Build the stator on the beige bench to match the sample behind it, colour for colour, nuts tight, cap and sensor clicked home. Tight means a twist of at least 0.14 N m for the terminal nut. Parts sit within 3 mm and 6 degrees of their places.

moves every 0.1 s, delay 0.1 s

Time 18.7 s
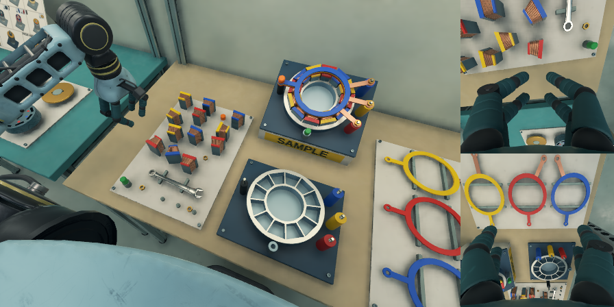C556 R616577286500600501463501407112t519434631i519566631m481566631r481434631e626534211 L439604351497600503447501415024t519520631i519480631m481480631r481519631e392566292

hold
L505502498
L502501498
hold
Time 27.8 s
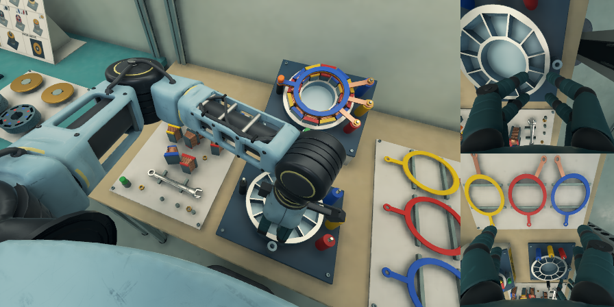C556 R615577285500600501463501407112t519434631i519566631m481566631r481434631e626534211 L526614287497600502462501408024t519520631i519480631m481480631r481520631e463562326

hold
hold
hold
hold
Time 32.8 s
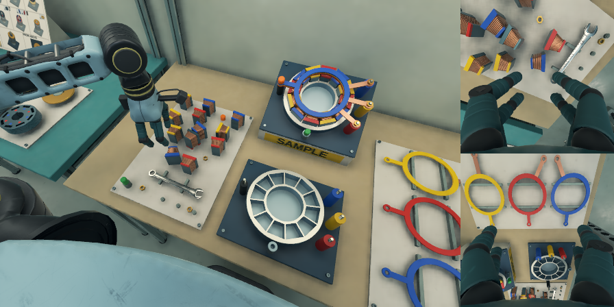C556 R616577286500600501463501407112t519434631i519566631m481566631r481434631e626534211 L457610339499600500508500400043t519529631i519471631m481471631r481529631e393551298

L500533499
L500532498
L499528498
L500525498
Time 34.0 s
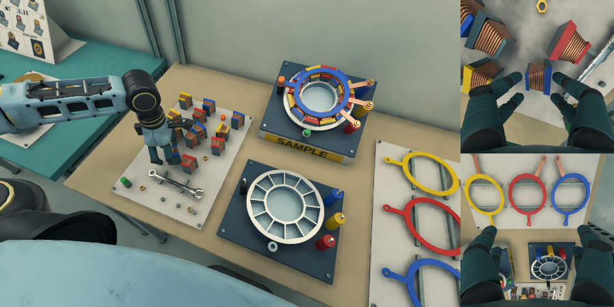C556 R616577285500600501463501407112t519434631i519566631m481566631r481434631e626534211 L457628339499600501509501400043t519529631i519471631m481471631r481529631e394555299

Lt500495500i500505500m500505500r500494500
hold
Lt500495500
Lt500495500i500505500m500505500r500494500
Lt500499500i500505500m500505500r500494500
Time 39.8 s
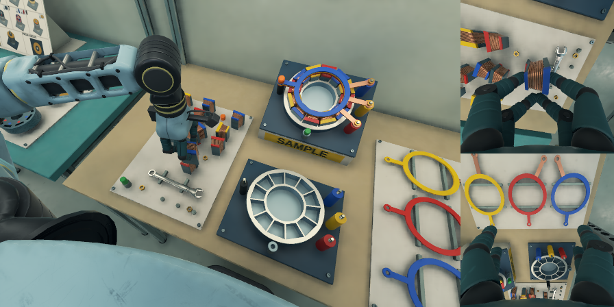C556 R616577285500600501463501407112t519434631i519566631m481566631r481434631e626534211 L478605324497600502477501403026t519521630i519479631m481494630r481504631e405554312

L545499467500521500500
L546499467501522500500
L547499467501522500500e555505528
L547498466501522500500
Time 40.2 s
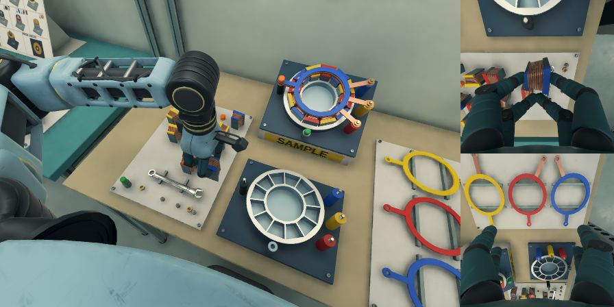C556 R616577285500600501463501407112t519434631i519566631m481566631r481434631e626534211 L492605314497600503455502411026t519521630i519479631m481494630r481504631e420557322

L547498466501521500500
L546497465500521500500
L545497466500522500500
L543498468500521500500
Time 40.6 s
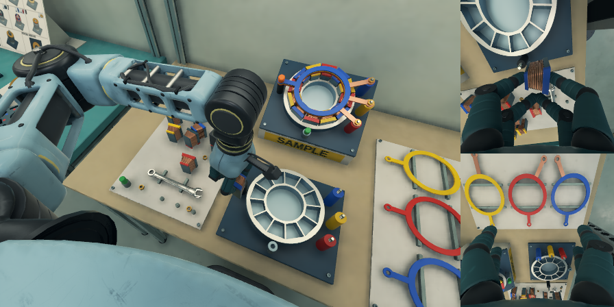C556 R616576285500600501463501407112t519434631i519566631m481566631r481434631e626534211 L505604305497600505438502421026t519521630i519479631m481494630r481504631e435557327

L538504473501518500500
L530512478501513499500
L521518484500508499500
L512521489500505499500
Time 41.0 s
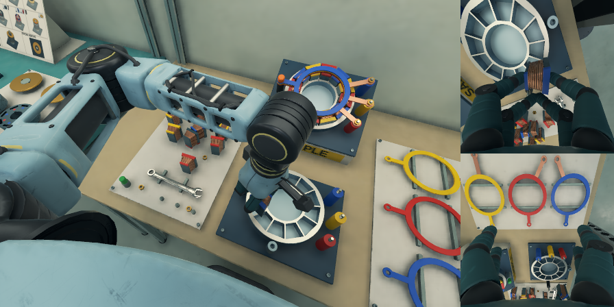C556 R615576285500600501463501407112t519434631i519566631m481566631r481434631e626534211 L519606296497600506423502437026t519521630i519479631m481494630r481504631e454559328

L505523494
L501522496t500476490i500539478
L499519498
L499514499
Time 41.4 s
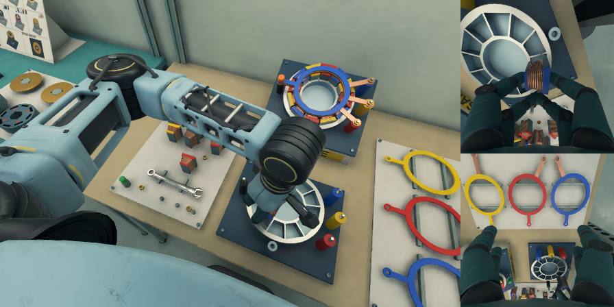C556 R615576285500600501463501407112t519434631i519566631m481566631r481434631e626534211 L522614294497600506421502439026t519521630i519479631m481494630r481504631e456562327

L498509499
hold
hold
hold
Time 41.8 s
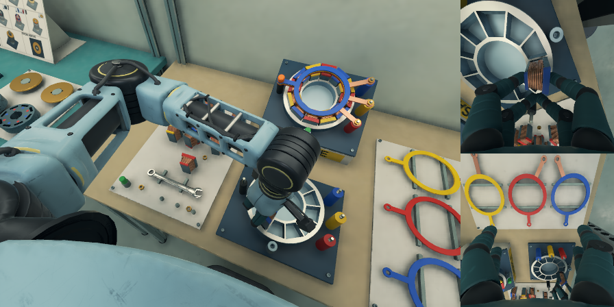C556 R616576285500600501463501407112t519434631i519566631m481566631r481434631e626534211 L521617294498600506421502439026t519521630i519479631m481494630r481504631e455563327

hold
hold
hold
L498498500
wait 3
L498501499
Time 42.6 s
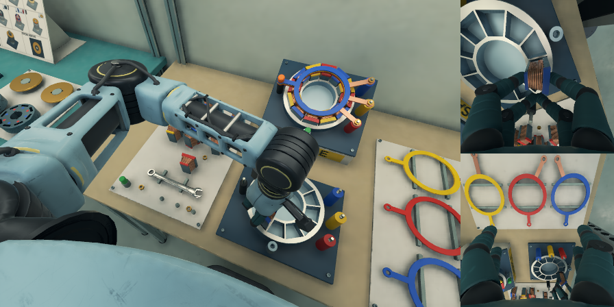C556 R616576285500600501463501407112t519434631i519566631m481566631r481434631e626534211 L521617294498600506421502439026t519521630i519479631m481494630r481504631e455563327

L498502499
L498503499
L499503500
L499503500
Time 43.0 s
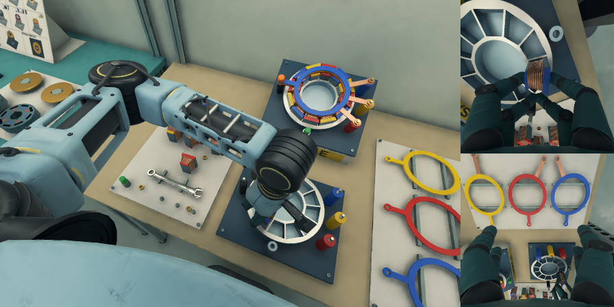C556 R616576285500600501463501407112t519434631i519566631m481566631r481434631e626534211 L521618294498600506421502439026t519521630i519479631m481494630r481504631e455564327

L499503500
hold
hold
hold
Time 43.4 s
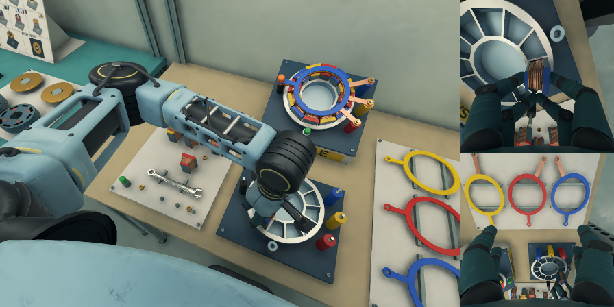C556 R616576285500600501463501407112t519434631i519566631m481566631r481434631e626534211 L521619294498600506421502439026t519521630i519479631m481494630r481504631e455564327

hold
hold
L499501499
L499503499
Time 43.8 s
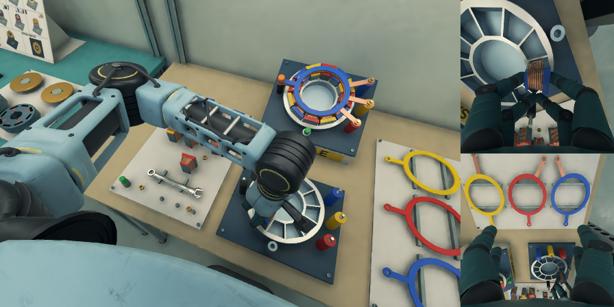C556 R616576285500600501463501407112t519434631i519566631m481566631r481434631e626534211 L521619294498600506421502439026t519521630i519479631m481494630r481504631e455564327

L499505499
L499506499
L499508499
L499508498
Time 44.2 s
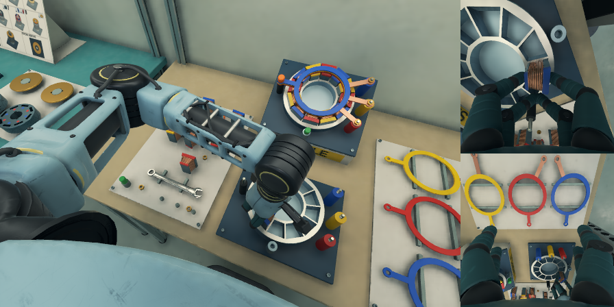C556 R616576285500600501463501407112t519434631i519566631m481566631r481434631e626534211 L521621294498600506421502439026t519521630i519479631m481494630r481504631e455565327

L499507498
L499505499
L499503499
hold
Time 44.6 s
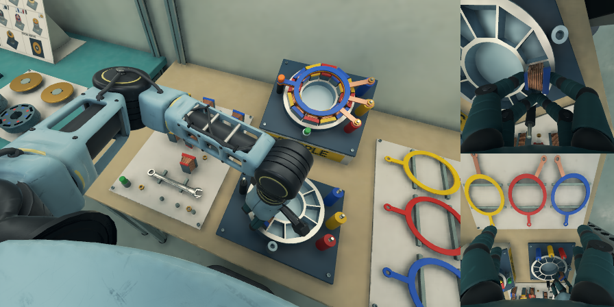C556 R616576285500600501463501407112t519434631i519566631m481566631r481434631e626534211 L521624294498600506421502439026t519521630i519479631m481494630r481504631e455566326

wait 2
L499500499t500482494i500531485m500527483r500471481
Lt500494498i500511496m500510495r500489494
Lt500501500i500499500m500499500r500501500
Lt500503500i500497500m500497500r500503500
Lt500505500i500495500m500495500r500505500
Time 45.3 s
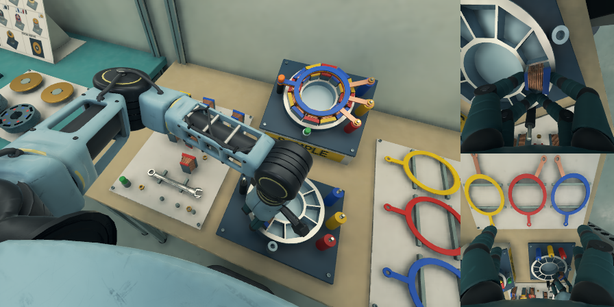C556 R616576285500600501463501407112t519434631i519566631m481566631r481434631e626534211 L521624294498600506421502439031t519523630i519476631m481492631r481506632e455567326

Lt500512500i500488500m500480500r500522499
Li500490500r500522499
Lt500504500i500496500m500484500
L498499500t500497501i500502500r500509500
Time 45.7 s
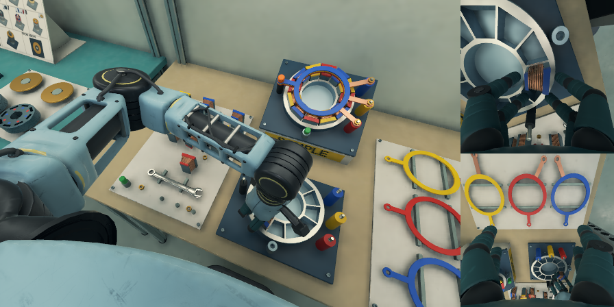C556 R616576285500600501463501407112t519434631i519566631m481566631r481434631e626534211 L521624294498600506421502439051t519534630i519467631m481475631r481525631e455567326

Li500504500
hold
Lm500499500
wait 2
L499493499
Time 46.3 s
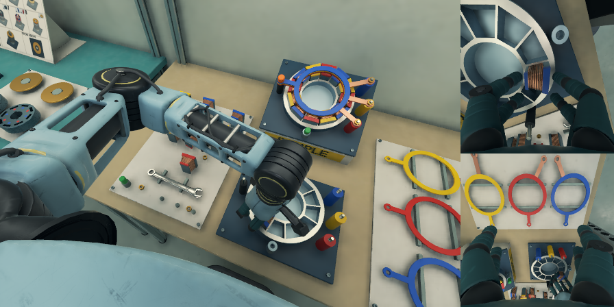C556 R616576285500600501463501407112t519434631i519566631m481566631r481434631e626534211 L521624294498600506421502439043t519529631i519471631m481471631r481529631e455567326

L499486499e501491502
L499476499
L497469501500499500500
L490466506500498500500
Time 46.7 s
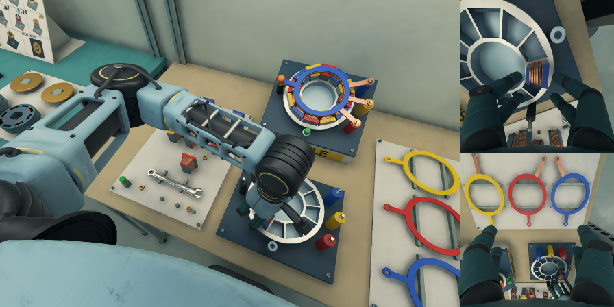C556 R616577285500600501463501407112t519434631i519566631m481566631r481434631e626534211 L521618294498600506421502439043t519529631i519471631m481471631r481529631e455564327

L482467513499496500500
L472472520499493500500
L464479526499490500500
L456487531499487500500
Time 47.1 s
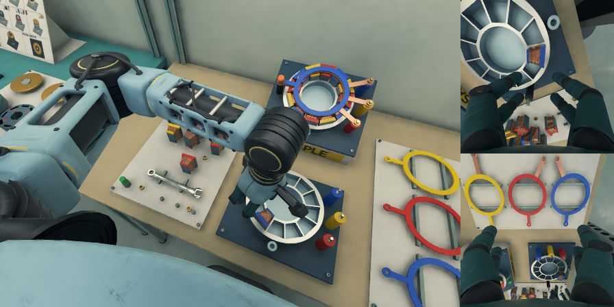C556 R615577285500600501463501407112t519434631i519566631m481566631r481434631e626534211 L515609299498600505425502434043t519529631i519471631m481471631r481529631e446560328

L451494534499485500500
L448498535499484500500
L447499535499484500500
L447500535499483500500e437490475
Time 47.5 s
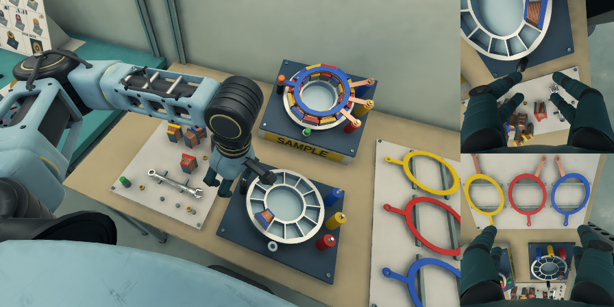C556 R616577285500600501463501407112t519434631i519566631m481566631r481434631e626534211 L500608310499600504436502423043t519529631i519471631m481471631r481529631e426558324

L447501535499483500500e441488471
L447500536499483499500
L448500536499483499500
L452502534499485499500
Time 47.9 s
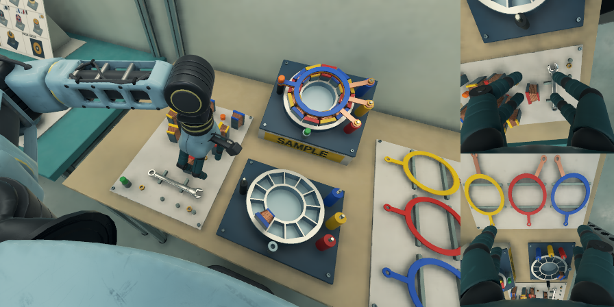C556 R616577285500600501463501407112t519434631i519566631m481566631r481434631e626534211 L484608321499600502452501413043t519529631i519471631m481471631r481529631e408555314

L457505531500486500500
L465511525500490500500
L472517519500493501500
L480519513
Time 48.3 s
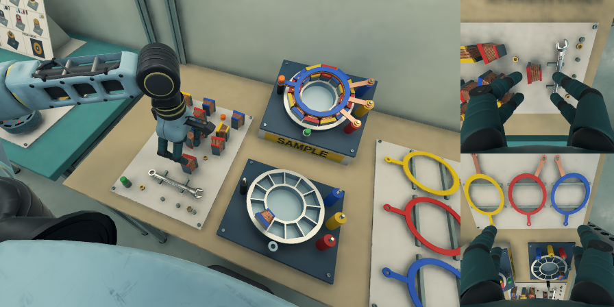C556 R616577285500600501463501407112t519434631i519566631m481566631r481434631e626534211 L473610329500600501462501407043t519529631i519471631m481471631r481529631e400553308

L485517508
L491511505501499500500
hold
hold
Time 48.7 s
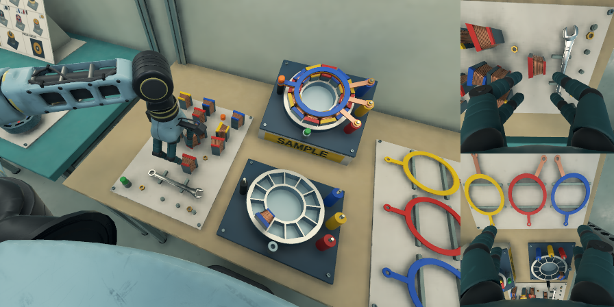C556 R616577285500600501463501407112t519434631i519566631m481566631r481434631e626534211 L468615332499600501464500407043t519529631i519471631m481471631r481529631e397554304

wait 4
L501499499
hold
hold
hold
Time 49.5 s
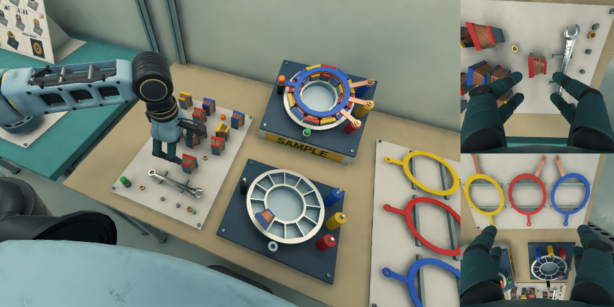C556 R616577285500600501463501407112t519434631i519566631m481566631r481434631e626534211 L469615332499600501465501406043t519529631i519471631m481471631r481529631e397554304

hold
L500504499
L500508499500499500500
L500514499
L500518499
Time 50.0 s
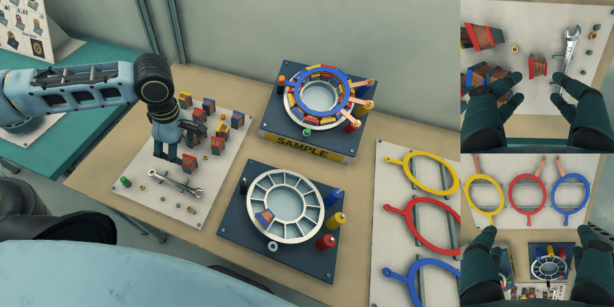C556 R616577285500600501463501407112t519434631i519566631m481566631r481434631e626534211 L469617332499600501465501406043t519529631i519471631m481471631r481529631e398554305

L500519499
L500519499
L500518499
L500518499
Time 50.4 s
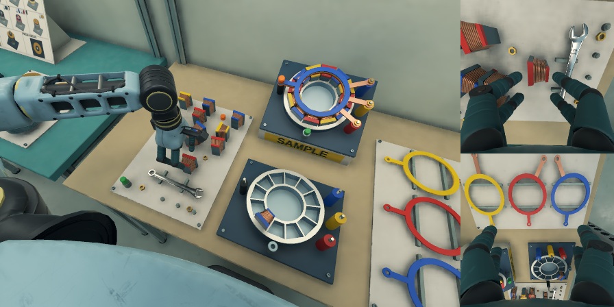C556 R616577285500600501463501407112t519434631i519566631m481566631r481434631e626534211 L469623332499600501465500406043t519529631i519471631m481471631r481529631e398556305

L500515499
L500511499
L499506499
hold
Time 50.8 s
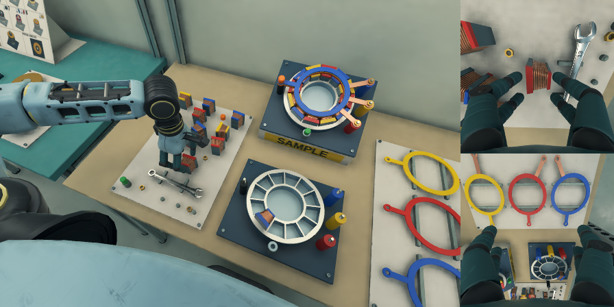C556 R616577285500600501463501407112t519434631i519566631m481566631r481434631e626534211 L469628332499600501465500406043t519529631i519471631m481471631r481529631e399557305

L499501499
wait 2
Lt500494500i500505500m500505500r500495500
hold
Lt500494500i500505500m500505500r500494500
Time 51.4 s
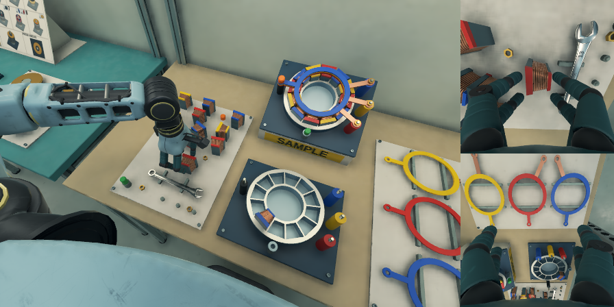C556 R616577285500600501463501407112t519434631i519566631m481566631r481434631e626534211 L469628332499600501465501406038t519527632i519473631m481473631r481527631e399557305

Li500505500m500505500r500494500
Lt500499500i500505500m500505500r500494500
Li500505500m500505500r500494500
L500500499i500499500m500505500r500494500
